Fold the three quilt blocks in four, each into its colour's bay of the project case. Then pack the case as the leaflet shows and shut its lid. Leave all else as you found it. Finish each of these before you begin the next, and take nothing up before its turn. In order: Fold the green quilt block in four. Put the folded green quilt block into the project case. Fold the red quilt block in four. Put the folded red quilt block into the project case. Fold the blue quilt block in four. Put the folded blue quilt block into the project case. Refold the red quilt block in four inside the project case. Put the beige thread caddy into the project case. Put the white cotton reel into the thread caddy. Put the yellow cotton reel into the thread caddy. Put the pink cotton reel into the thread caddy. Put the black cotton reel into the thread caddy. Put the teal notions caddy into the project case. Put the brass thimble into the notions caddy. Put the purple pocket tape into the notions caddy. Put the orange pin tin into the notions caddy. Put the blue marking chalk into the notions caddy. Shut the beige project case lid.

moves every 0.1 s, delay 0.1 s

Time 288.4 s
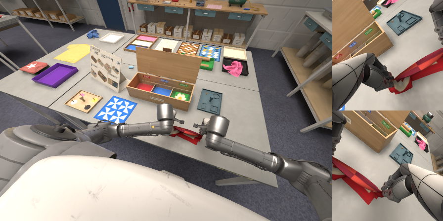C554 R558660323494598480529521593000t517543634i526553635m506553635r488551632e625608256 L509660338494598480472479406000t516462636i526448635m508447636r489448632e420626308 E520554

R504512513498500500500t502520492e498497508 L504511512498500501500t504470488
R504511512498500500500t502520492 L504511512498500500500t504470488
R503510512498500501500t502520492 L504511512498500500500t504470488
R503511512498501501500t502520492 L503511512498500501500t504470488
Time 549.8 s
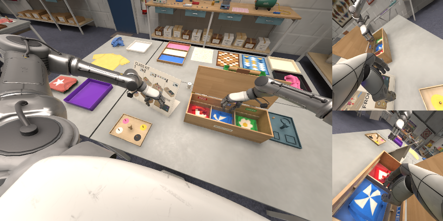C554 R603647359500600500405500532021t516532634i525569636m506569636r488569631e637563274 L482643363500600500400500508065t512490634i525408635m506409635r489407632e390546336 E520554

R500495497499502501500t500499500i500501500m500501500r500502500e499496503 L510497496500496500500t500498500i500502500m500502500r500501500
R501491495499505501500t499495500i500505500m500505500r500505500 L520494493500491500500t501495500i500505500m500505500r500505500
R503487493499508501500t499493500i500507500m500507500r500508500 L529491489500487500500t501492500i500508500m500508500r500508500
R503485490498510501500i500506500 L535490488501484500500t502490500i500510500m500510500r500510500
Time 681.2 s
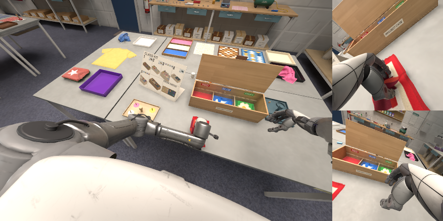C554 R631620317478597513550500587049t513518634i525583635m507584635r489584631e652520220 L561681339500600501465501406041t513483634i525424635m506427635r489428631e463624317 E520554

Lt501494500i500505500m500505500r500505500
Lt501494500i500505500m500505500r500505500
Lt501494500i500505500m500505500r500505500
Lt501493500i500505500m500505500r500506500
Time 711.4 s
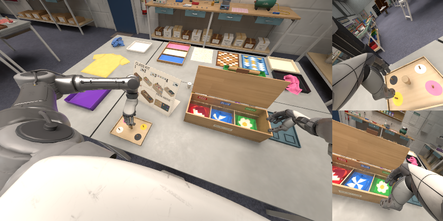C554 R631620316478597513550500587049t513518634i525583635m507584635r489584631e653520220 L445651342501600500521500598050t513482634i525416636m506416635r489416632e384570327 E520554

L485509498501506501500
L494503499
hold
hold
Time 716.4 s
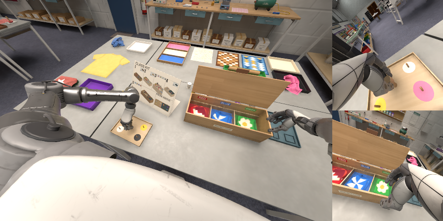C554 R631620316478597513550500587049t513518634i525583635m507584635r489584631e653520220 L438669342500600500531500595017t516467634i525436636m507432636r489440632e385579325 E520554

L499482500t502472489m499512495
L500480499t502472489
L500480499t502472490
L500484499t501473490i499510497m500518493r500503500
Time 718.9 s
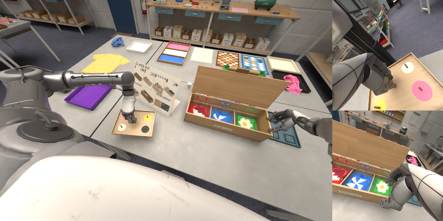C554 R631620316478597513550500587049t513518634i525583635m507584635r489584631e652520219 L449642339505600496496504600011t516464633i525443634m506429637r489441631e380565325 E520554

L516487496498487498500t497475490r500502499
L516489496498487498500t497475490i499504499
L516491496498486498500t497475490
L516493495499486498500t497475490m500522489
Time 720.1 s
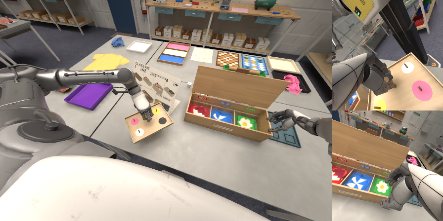C554 R631620316478597513550500587049t513518634i525583635m507584635r489584631e652520219 L473633335510599497441508580011t516464633i525443634m506429637r488441631e379563324 E520554

L520495494500487500500t495475490
L521495494501487499500t495475490
L520496495501487499500t495475490
L520496496501487499500t494475490i499503499
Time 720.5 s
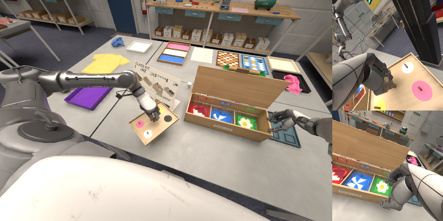C554 R631620316478597513550500587049t513518634i525583635m507584635r489584631e652520219 L482631333510600500426508567011t516464633i525443634m506429637r488441631e380565325 E520554

L520496496500487499500t494475490m500523488
L521496495500487499500t494475490
L520497496501486499500t494475490
L520497496501486500500t494475490i500502499e507510504
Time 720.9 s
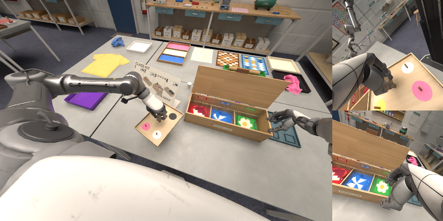C554 R631620316478597513550500587049t513518634i525583635m507584635r489584631e652520220 L491630332510599501414508551011t516464633i524443634m506430636r488441631e382568326 E520554

L520497496500487500500t493475490e509514504
L520497496501487499500t493475490e510520502
L520498497501487499500t493475490
L519498497501487499500t493475490
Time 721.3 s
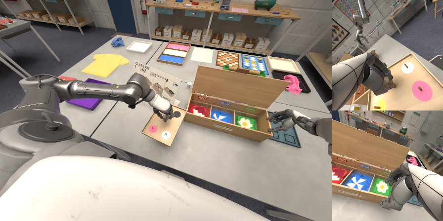C554 R631620317478597513550500587049t513518634i525583635m507584635r489584631e652520220 L500629331509600503406508533011t516464633i525443634m506430636r488441631e385574327 E520554

L519498498501487499500t493475490i499501500
L517498498500487500500t492475490
L511499498500491500500t492475489i499502499
Lt492475490
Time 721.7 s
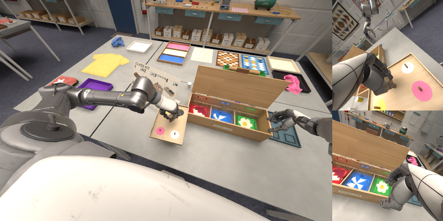C554 R631620317478597513550500587049t513518634i525583635m507584635r489584631e652520219 L508628331508600505401508515011t516464633i525443635m506430636r488441631e391585328 E520554

Lt492475490
Lt492475490m500523488
Lt492475490
Lt491475490
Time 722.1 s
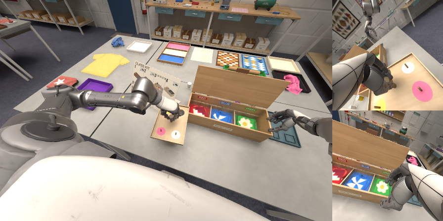C554 R631620317478597513550500587049t513518634i525583635m507584635r489584631e652520219 L508629331509599505401508513012t516464633i525443634m507430636r488441631e392587327 E520554

L503498499501498500500t491475490r501505498
L510498499501492500500t491475489m498522488
L516498498500488499500t491475490i500501500m498523488
L518498499500487499500t491474489r500504498
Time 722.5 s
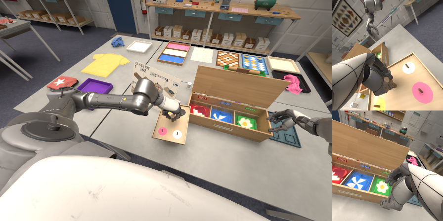C554 R631620317478597513550500587049t513518634i525583635m507584635r489584631e652520219 L511628331508599506400508506012t516465633i525444634m508430636r489442631e394590327 E520554

L518498499501487500500t491473489
L518499499501487500500t491473489m496522489
L518499499500486500500t491473489i499500500r500503499
L518498500500486500500t491473489
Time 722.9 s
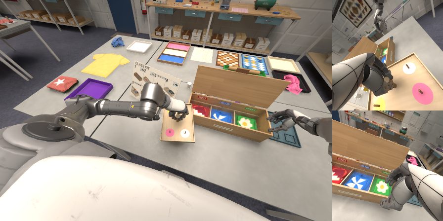C554 R631620317478597513550500587049t513518634i525583635m507584635r489584631e652520219 L519628331507599508401508486012t516465633i525443634m507430636r489443630e404601327 E520554

L517497500501487500500t491474489i499502499m499522488r500502499
L517498500501487500500t491474490
L517498501501487500500t491475490i500503499
L518498501501487500500t491475490r500501500
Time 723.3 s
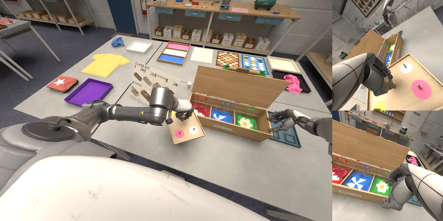C554 R631620317478597513550500587049t513518634i525583635m507584635r489584631e652520220 L527628331505599509406508467012t516464633i524443634m504431635r489444630e416610326 E520554

L518498502500487500500t491475490
L517499502500487500500t491474490
L517499503501487500500t491474490i499501500
L517498503501487500500t491474490
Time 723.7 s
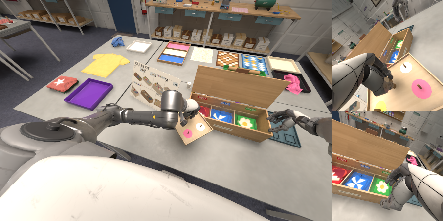C554 R631620317478597513550500587049t513518634i525583635m507584635r489584631e652520219 L535628333503600509414507449011t516464633i525444634m504431635r488444630e429615326 E520554

L517498503501487500500t491475490i499501499
L517498504501486500500t491475490i500502499
L517498505501486500500t491475490
L517498506500487500500t491475490
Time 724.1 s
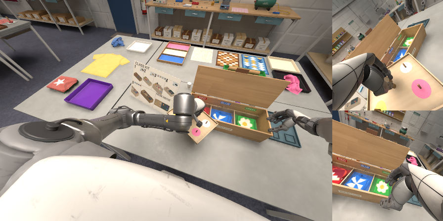C554 R631620317478597513550500587049t513518634i525583635m507584635r489584631e652520220 L542628335501599510427508433011t516464633i525443634m504431635r488444630e443619324 E520554

L517499506500487500500t491475490
L517499507501487499500t491474490
L517498509501487499500t491474490
L517498510501488500500t491474490e527493502
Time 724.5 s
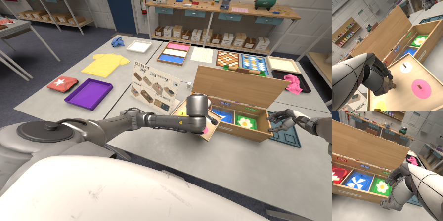C554 R631620317478597513550500587049t513518634i525583635m507584635r489584631e652520220 L550628338499599510441508420011t516464633i525444634m504431635r488444630e456620322 E520554

L517499511500488500500t491475490e524486510
L518500514500490500500t491475490e521481515
L520501517501491500500t491474490e520477517
L521501520501491500500t491474490e519473520
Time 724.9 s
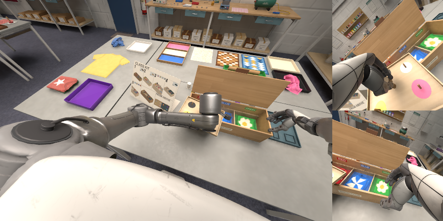C554 R630620317478597513550500587049t513518634i525583635m507584635r489584631e652520220 L558629344497600509455507411011t516464633i525444634m504431635r488444630e466616325 E520554

L521502522500491499500t491474489e520474518
L522503526500491499500t490474489e523481509
L523503528501491499500t490474489m502522489e526486502
L524504528501491499500t490475490e528486499
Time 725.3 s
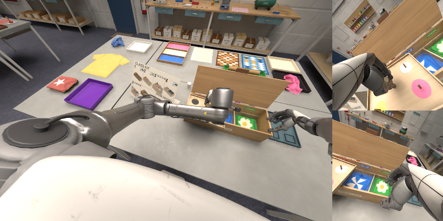C554 R630620316478597513550500587049t513518634i525583635m507584635r489584631e652520219 L568630355496599509468507405011t516464633i525443634m504431635r488444630e475606332 E520554

L522503526501492499500t490475490m501522489
L517502522501494499500t491474489i499500499m499521489
L511501515500496499500t491473489
Lt491473490
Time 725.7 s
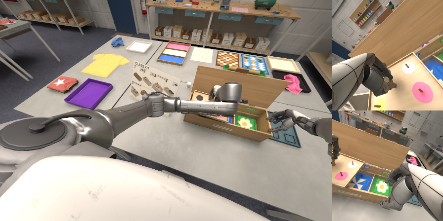C554 R630620316478597513550500587049t513518634i525583635m507584635r489584631e651520219 L577633365495599509479508403012t516465633i525443634m509430635r488443631e485601331 E520554

Lt491474490i500502500
L498498499501500500500t491474490
Lt491473489
Lt491473489i499501500
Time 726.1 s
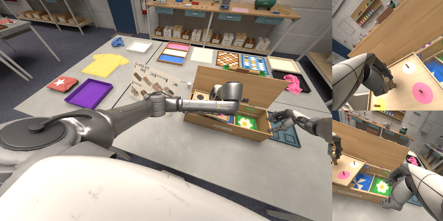C554 R630620316478597513550500587049t513518634i525583635m507584635r489584631e652520219 L578633366495599509480508402012t516465633i525443634m509430635r488443631e487600331 E520554

L499500500t491473489
L498502501t491473489i499501499
L498504502499499499500t491473489
L498505503498498499500t491473489i500503499m496521490
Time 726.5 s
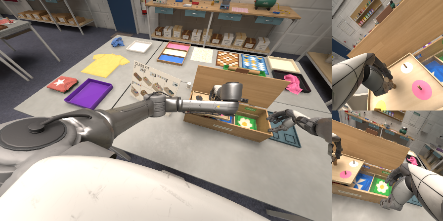C554 R630620316478597513550500587049t513518634i525583635m507584635r489584631e651520219 L578634367495599509480508402010t516463633i524443634m510431635r488443630e487600330 E520554

L498506504498498499500t490476490m496521490r501503499
L498507504498498500500t490476490
L498506504498498500500t490476490i499501499m497522489
L499504503499498499500t490475490r501504498
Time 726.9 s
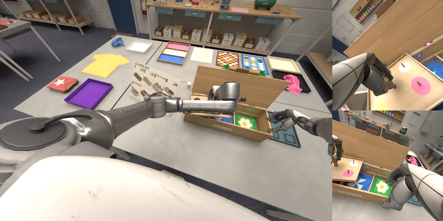C554 R630620316478597513550500587049t513518634i525583635m507584635r489584631e652520220 L578637369495600505483504402009t516463633i525445634m509431635r488443631e487601330 E520554

L499503502t491475490
L499501501500499500500t491475489
Lt491474489i500501500
Lt491474489
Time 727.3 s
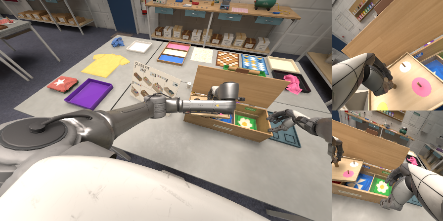C554 R630620317478597513550500587049t513518634i525583635m507584635r489584631e652520220 L578638369496600504484503401010t516464633i524445633m509432635r488443631e488601330 E520554

Lt491474489
Lt491474489
Lt491474489
Lt491474489
Lt491474489
Lt491474489
Lt491474489r501505498
L499499500501500500500t491474489
L499498499501502500500t491474489
L500497499501503501500t491474489
L500497498502504501500t491474490
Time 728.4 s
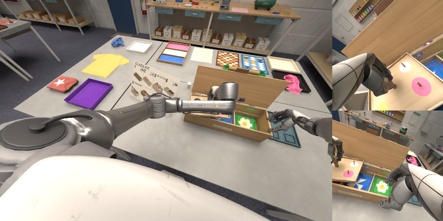C554 R630620317478597513550500587049t513518634i525583635m507584635r489584631e652520220 L578638369496600505482504402010t516464633i524445634m508432635r488443631e487601330 E520554

L500497498502505501500t491474490m497522489
L499498499502506500500t491474490
L499498499501506500500t491474490r501505498
L498500500501506500500t491474490
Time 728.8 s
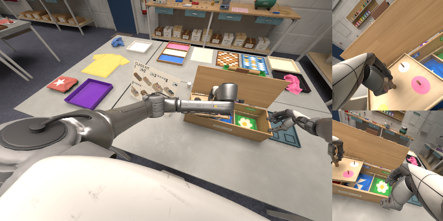C554 R630620316478597513550500587049t513518634i525583635m507584635r489584631e652520220 L578638369496600508474507404010t516464633i524444634m506431635r488444631e485601331 E520554

L499501500500506500500t490475489
L499501500500505500500t490475489r501504498
L499499500500503500500t490475490
Lt490475490i500502499
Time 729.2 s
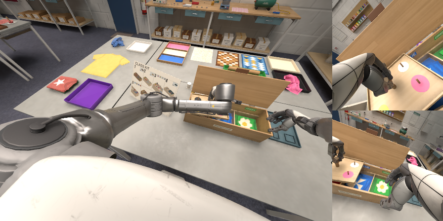C554 R630620316478597513550500587049t513518634i525583635m507584635r489584631e652520219 L578639369496600509466507406009t516463633i524444634m506431635r488444631e483601331 E520554

Lt490475490
Lt490475490
Lt490475490i500501500
L498499499500501500500t490475490
L498498499499502500500t490475490
L499498498497503500500t490475490e499495504
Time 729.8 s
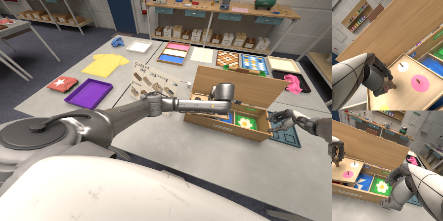C554 R630620316478597513550500587049t513518634i525583635m507584635r489584631e652520219 L579639369496600508465507406009t516463633i525444634m506431635r488444631e483601332 E520554

L499497497496505500500t490475490
L499497497495506500500t490475490
L500498497495506500500t490475490
L500498498495506500500t490475490
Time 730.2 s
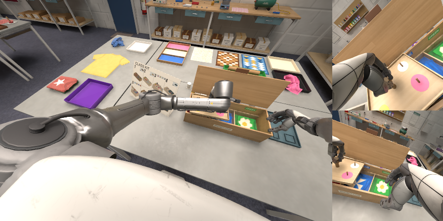C554 R630620316478597513550500587049t513518634i525583635m507584635r489584631e652520219 L579638368496600503459501409009t516463633i525444634m506431635r488444631e481600333 E520554

L499499498496505500500t490475490r501505498
L499502499497503500500t490475490
L499504500497501501500t490475490
L499505501498501501500t490475490r501504498
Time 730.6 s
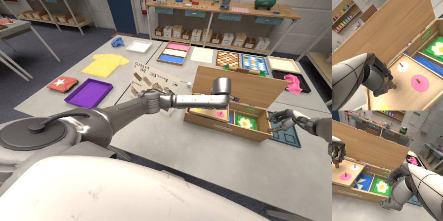C554 R630620316478597513550500587049t513518634i525583635m507584635r489584631e652520219 L579639367496600497453496412009t516463633i525444634m506431635r488444631e480599334 E520554

L499504502499501500500t490475490
L499503504499500500500t490475490
L500501505t490475490
L500501505t490475490
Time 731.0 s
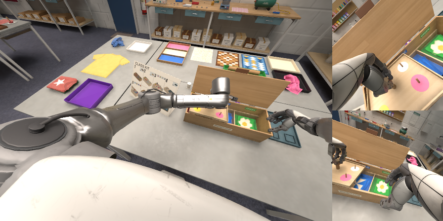C554 R630620316478597513550500587049t513518634i525583635m507584635r489584631e652520219 L579642369495600495452493412009t516463633i525444634m506431635r488444631e481599334 E520554

L499501504501500499500t490475490
L498502501503500499500t490475490
L497504499504500499500t490475490
L497504497504499498500t490476490r501504497
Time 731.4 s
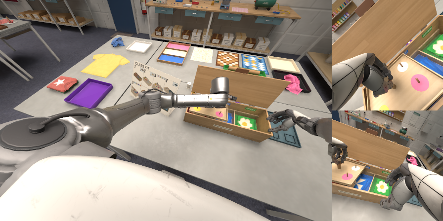C554 R630620316478597513550500587049t513518634i525583635m507584635r489584631e652520219 L580643370496600496452495412009t516463633i525444634m506431635r488445631e481599334 E520554

L497504497503499498500t490476490
L498502498502500499500t490476490r501506497
L498500499t490476490r501505497
Lt490476490
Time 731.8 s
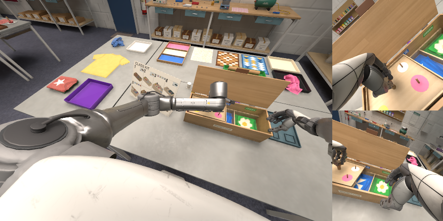C554 R630620316478597513550500587049t513518634i525583635m507584635r489584631e652520219 L579645370498600501453500412009t516463633i525444634m506431635r488444630e480602333 E520554

Lt490475490
Lt490475490
L498499498501500500500t490476490
L496501498502500499500t490476490
